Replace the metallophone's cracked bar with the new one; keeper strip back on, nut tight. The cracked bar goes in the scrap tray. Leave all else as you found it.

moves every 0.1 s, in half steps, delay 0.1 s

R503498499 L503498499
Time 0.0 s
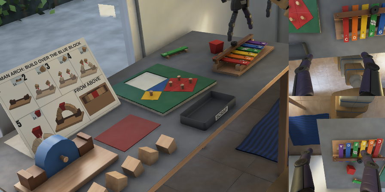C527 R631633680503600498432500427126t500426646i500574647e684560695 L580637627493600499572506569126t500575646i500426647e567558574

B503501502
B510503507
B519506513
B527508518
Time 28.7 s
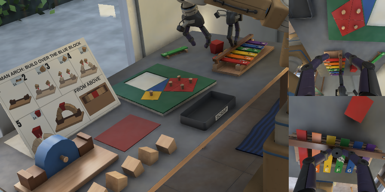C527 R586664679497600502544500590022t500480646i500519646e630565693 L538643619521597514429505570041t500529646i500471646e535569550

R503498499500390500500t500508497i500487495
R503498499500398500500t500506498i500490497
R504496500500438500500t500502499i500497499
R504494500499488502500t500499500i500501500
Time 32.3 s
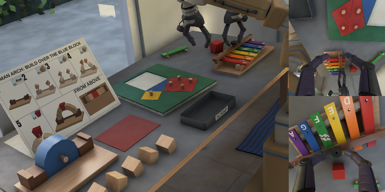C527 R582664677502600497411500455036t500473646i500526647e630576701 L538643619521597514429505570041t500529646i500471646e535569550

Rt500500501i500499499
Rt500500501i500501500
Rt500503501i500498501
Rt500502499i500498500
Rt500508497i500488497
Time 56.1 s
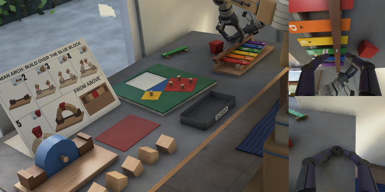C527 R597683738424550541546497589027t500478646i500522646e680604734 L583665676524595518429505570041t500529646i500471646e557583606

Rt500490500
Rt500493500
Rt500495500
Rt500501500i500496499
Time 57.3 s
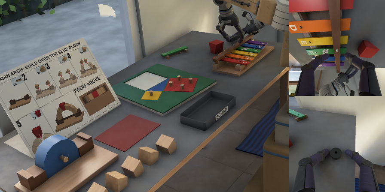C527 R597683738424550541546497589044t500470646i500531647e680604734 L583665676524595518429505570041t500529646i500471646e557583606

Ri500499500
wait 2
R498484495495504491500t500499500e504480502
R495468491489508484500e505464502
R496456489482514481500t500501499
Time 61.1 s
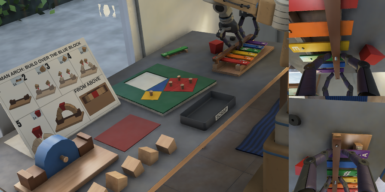C527 R607669700497600497577500437021t500482646i500520647e656582725 L583673677524595519428504569021t500518645i500480646e558588608

Rt500509497i500489496 Lt500502501i500499501
Rt500521490i500471485 Lt500488495i500521491
Rt500530483i500460474 Lt500474485i500541474
Rt500528485i500463477 L502496496t500466478i500549462
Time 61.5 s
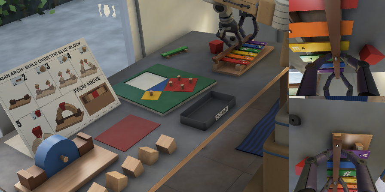C527 R607669700497600497577501437015t500484646i500515646e656582725 L583673677524595519428504569016t500515645i500482646e558588608

R504492495t500529484i500460475 L500488496i500548463
R506482496t500531482i500458472 L500480496t500466478i500548463
R503472497 L500474496t500467478
R502466496e502476495 L499470497
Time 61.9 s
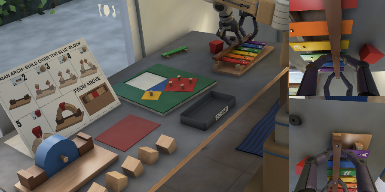C527 R607668700497600497577501437013t500485645i500515645e656581725 L583672677524595519428504569013t500513644i500484645e557587607

R502466496 L500470496
R503472499 L500472496
R503482499 L500482496
hold
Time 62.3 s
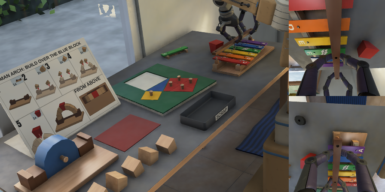C527 R608661700497600497577501437013t500485645i500515645e657576724 L583665677524595519428504570013t500513644i500484645e558583606

Rt500530483i500459473
hold
Rt500523488i500467482
R501498498t500508497i500488496
R501496498t500499500i500501500 L498494495
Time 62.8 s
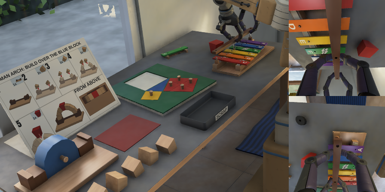C527 R608661700497600497577500437013t500485645i500515646e657576724 L583665677524595519428504570013t500513644i500484645e558583606

R501490498t500497500i500503500 L497476492
R500482500t500495500i500504500 L492458483
R501478498t500485500i500514500 L470456458
R499476497t500486500e501480494 L449462432
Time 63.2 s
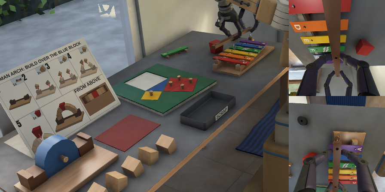C527 R608658700497600497577500437026t500478646i500520646e658575724 L580659673523595519428504569013t500513644i500484645e554579602

R497476497t500491500i500510500e501474492 L441472417
R499476497e501478492 L439480412
R501478498 L441482411
R502478496500502500500i500499500 L440480408e456486411
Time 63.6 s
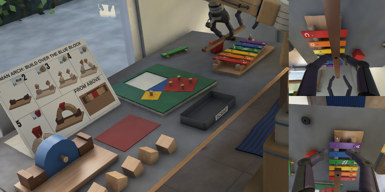C527 R607654700497600497577500437045t500469646i500530646e658571723 L568654657523595520428504569012t500513644i500484645e543576589

R498486486500516500500t500505499i500492498 L437482406e464484408
R491496472501534498500t500503500i500497500 L435486405
R483502453500556496500t500512497i500482495e460496478 L436486408
R478502440499574493500t500502501i500500501e450486465 L436486408
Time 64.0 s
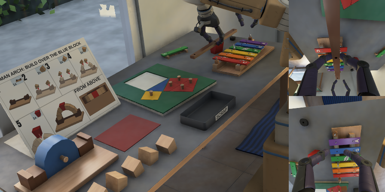C527 R605653694498600497558499419034t500474645i500524645e655569720 L552651635524595520428504569012t500513644i500484645e534573562

R479502434501580494500t500509498i500487497 L437484411
R480504432501584494500t500496502i500505503 L436484413
R482510437500588496500t500498501i500504502e446510463 L435484410
R484516447500586496500t500497501i500506502e453504462 L437486411
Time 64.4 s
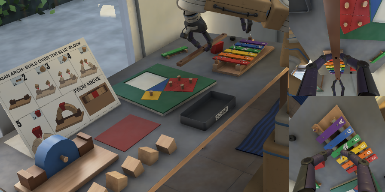C527 R599654681501600498507498400025t500477645i500519645e646568714 L539648617524595520428504569012t500513644i500484645e533574547

R488524458502584496500t500500501e459512469 L437486415
R493534466502582496500e462528477 L438486418e513488456
R497532483501562498500 L453490438e512486473
R501526494500542500500 L472494459e506492485
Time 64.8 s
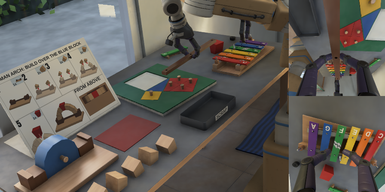C527 R595661673504600499449501414031t500476646i500523646e636571706 L526646599524595520428504569012t500513644i500484645e535573533

R503516499500522500500 L488496477
hold
R504498502499502502500
L502496501
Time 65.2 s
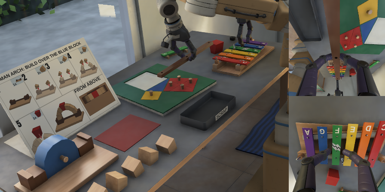C527 R595664673503600498437501423031t500476646i500523646e634575706 L523646595524595519428504569012t500513644i500484645e536572530

hold
hold
hold
L505498502
R504498502 L507498505
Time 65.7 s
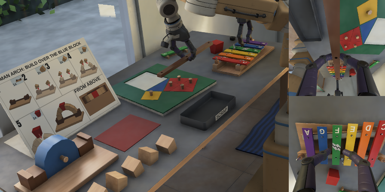C527 R595664673503600498437500423031t500476646i500523646e635575706 L523645595524595519428504569012t500513644i500484645e536572530

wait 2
R504498500 L503496499
hold
R502502501
R501514503
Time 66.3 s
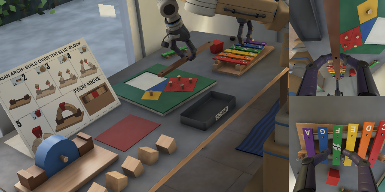C527 R595664673503600498437500423031t500476646i500523646e635575707 L523646595524595519428504569012t500513644i500484645e536572530

R500526504
R501530503
R502526501 Lt500468480i500549463
R503512499
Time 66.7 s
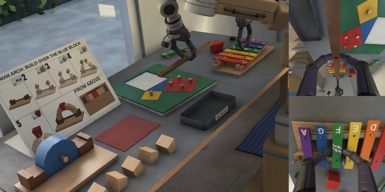C527 R594669674503600498437500423031t500476646i500523646e633578707 L523646595524595519428504569012t500513644i500484645e536572530

hold
hold
R504502502500502500500
R504506502
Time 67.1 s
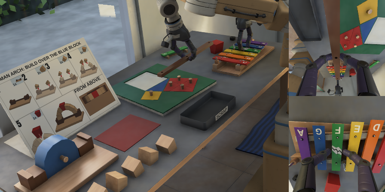C527 R594671673503600498437500423030t500476646i500523646e633580707 L523646595524595519428504569013t500513644i500484645e536572530

R502512501
R502516501t500499500
Rt500498500i500504502
R504510502t500507498i500495500
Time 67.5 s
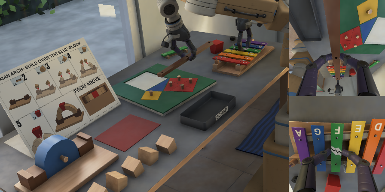C527 R594672674503600498436500423024t500478646i500519645e633581707 L523645595524595519428504569013t500513644i500484645e536572530

Rt500514495i500485495
Rt500520492i500476490
hold
R502502501i500477491
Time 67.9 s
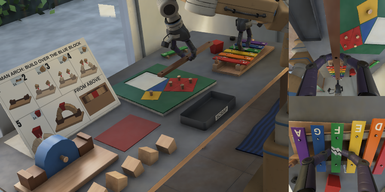C527 R594672674502600497436499423022t500479645i500518644e633581707 L523646595524595519428504569013t500513644i500484645e536572530

R504492502
R504480502t500518493
R503470499
R504466500i500475489
R504460500
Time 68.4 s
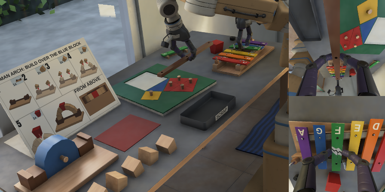C527 R594669674503600498436500423022t500480645i500519645e633579707 L523646595524595519428504569013t500513644i500484645e536572530

R502466501
R502484501
hold
hold
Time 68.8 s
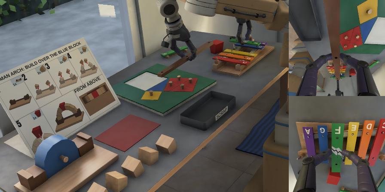C527 R594663674503600498436500423022t500480645i500519645e635575707 L523645595524595519428504569013t500513644i500484645e536572530

R501480498500498500500e501476487
R498462495500492500500e504456480
R493450477500474500500e499454469
R488450458500456500500
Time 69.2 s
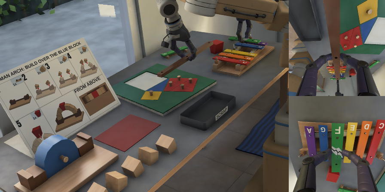C527 R594658673503600498440501420022t500480645i500519645e635568703 L523645595524595519428504569013t500513644i500484645e536572530

R483464440500438500500
R479482429500428500500
R478492431500428500500
R478496440500434500500
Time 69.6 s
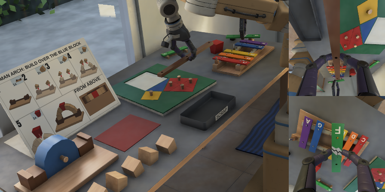C527 R590652659504600500484501401022t500480645i500519645e630564691 L523646595524595519428504569013t500513644i500484645e536572530

R485498456500450500500
R492500473499468502500
R498498486499484502500
hold
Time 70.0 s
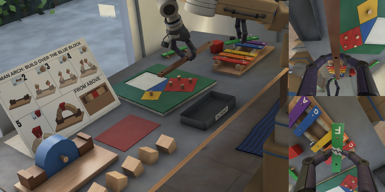C527 R587652650504600502516501401022t500480645i500519645e627563685 L523646595524595519428504569013t500513644i500484645e536572530

hold
hold
B501502504
B502508516
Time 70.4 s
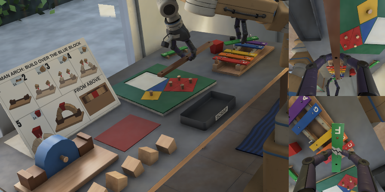C527 R587652650504600502518501402022t500480645i500519645e627563684 L523645595524595519428504569013t500513644i500484645e536572530

B503516533
B505523548
R500498496 B506529558
B506532564
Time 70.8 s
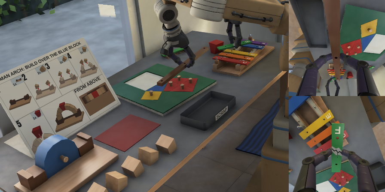C527 R576652637503600502529501404022t500480645i500519645e615563677 L518645575522595521421504561013t500513644i500484645e538572516

B505531564
L507494503500500500500 B505529560
B505524550
B504517536
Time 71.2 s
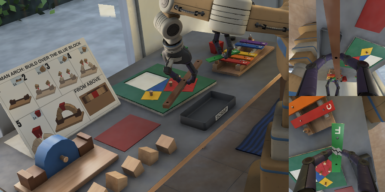C527 R561652613503600503546501411022t500480645i500519645e591563660 L516645542517595526411504545013t500513644i500484645e546572487

Rt500516494i500474488 B502509518
B502506511
B505509520
B510515535
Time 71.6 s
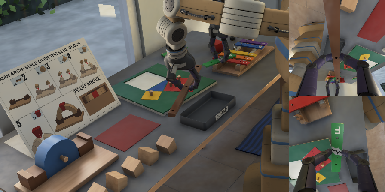C527 R557652605503600503551501414022t500480645i500518645e582563652 L516645532516595526408504539013t500513644i500484645e551572476

B513521549
B516526560
B517528565
B516527562
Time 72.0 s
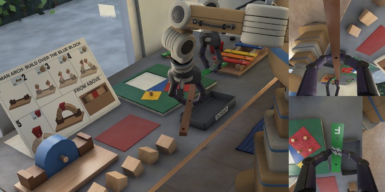C527 R544653580502600503566501425022t500480645i500518645e560563631 L517646501511595529403505522013t500513644i500484645e563572452

B515525556
B512520545
B507512528
B503505512
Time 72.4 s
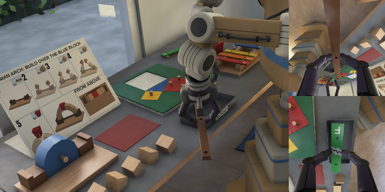C527 R538652562502600504575501434022t500480645i500518645e548563616 L522646480507595530401504509013t500513644i500484645e572572439

hold
hold
hold
hold
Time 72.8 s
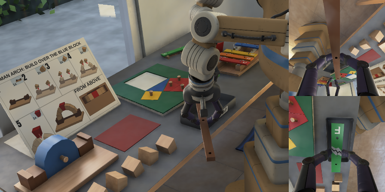C527 R538652561502600503576501435022t500480645i500518645e546563614 L523645479507595530400504508013t500513644i500484645e574572436

hold
hold
R503510503
R504526502
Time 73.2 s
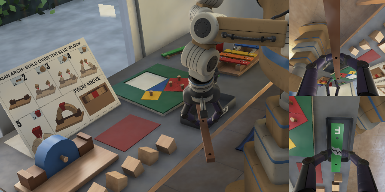C527 R538653561502600504576501435022t500480645i500518645e547563613 L523645479507595530400504508013t500513644i500484645e574572437

R503542499500498500500
R501548498
R502542501498498499500
R503532503
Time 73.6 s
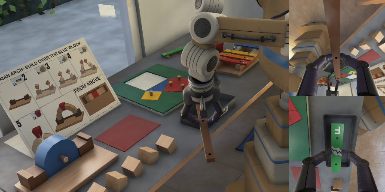C527 R538662561502600504577501436022t500480645i500518645e544569611 L522646479507595530400504508013t500513644i500484645e574572437

R503516503
R504502502
hold
hold
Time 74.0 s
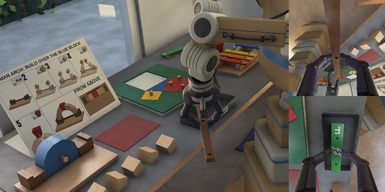C527 R538666561502600503577500436022t500480645i500518645e543572611 L523645479507595530400504508013t500513644i500484645e574572437

R501508494497498503500
R500520485493498506500
R500532485492498508500
R500540489493498506500
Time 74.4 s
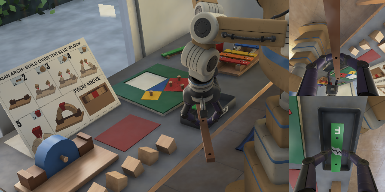C527 R537670558499600500578501437022t500480645i500518645e542575610 L523645479507595530400504508013t500513644i500484645e574572437

R502544495
R502540501
R501530503499500502500
R501520503t500513496i500481492
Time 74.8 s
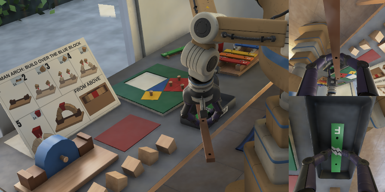C527 R537679557498600498578500437022t500480645i500518645e541581609 L522646479507595530400504508013t500513644i500484645e574572437

R503510503t500504499i500493498
R503506503t500498500i500501500
R501506503t500497500i500502500
R501504503i500501500
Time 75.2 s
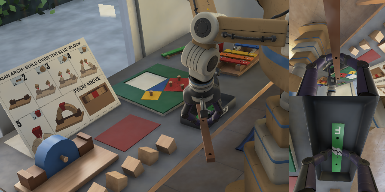C527 R537680557497600498578501437024t500480645i500520645e541582608 L523645479507595530400504508013t500513644i500484645e574572437

R500488504e502492501 Li500549462
R502468505e505476504
R503444503t500499501e508464508
R503428503t500498501i500503501e512450512
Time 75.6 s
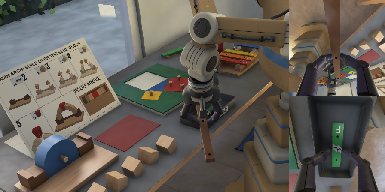C527 R537676558497600498578501437027t500477645i500521645e541580609 L522646479507595530400505508012t500513644i500484645e574572437

R502412510t500497501e515442520
R500406524501502498500i500504501
R496420553503504497500t500498500i500503501
R494444583502504496500t500498500i500503501
